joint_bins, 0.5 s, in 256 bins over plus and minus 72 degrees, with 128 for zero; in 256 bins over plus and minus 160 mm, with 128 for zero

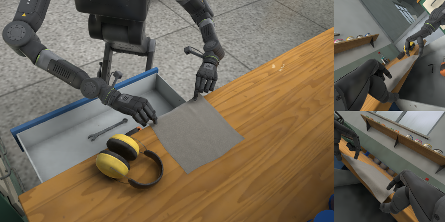R joints 67 6 -92 75 -154 -2 -140, 476 244 163, 20 65 -73, 21 70 68, 30, tips 15 7 124, 16 60 126, 6 44 74, -10 40 66, -22 39 60. L joints -42 24 36 128 96 -23 -56, 329 387 165, 69 -11 -72, -71 11 -69, 33, tips 15 -5 124, 16 -63 125, 6 -43 74, -10 -40 66, -22 -39 60. Torso joints 274. Camera 1053 308 904, -65 -2 -76, -13 99 9

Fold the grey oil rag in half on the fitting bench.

129 130 129 131 128 130 128 66 128 128 128 129 121 128 128 128 128 128 128 128 128 128 128 126 127 130 129 129 127 128 77 128 128 128 129 134 128 128 128 128 128 128 128 128 128 128 128
